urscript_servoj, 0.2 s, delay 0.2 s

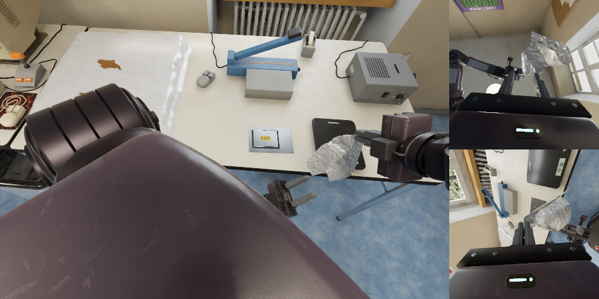R joints 85 38 -83 116 -52 -15 13, 488 56 1067, 37 60 -70, -37 -60 -71, 2. L joints -6 3 -28 56 15 92 17, 408 60 878, 54 -29 79, 51 86 -3, 40. Torso joints 762. Camera 97 50 1456, 32 38 -87, 77 -64 0
servoj([1.4854, 0.6610, -1.4467, 2.0277, -0.9009, -0.2677, 0.2310]) # right
rq_move(251) # right
servoj([-0.1057, 0.0450, -0.4904, 0.9820, 0.2580, 1.6132, 0.2989]) # left
rq_move(161) # left
set_torso([0.762])

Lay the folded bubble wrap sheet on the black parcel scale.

rq_move(255) # right
servoj([-0.0755, -0.0784, -0.4130, 0.9034, 0.1601, 1.6477, 0.3767]) # left
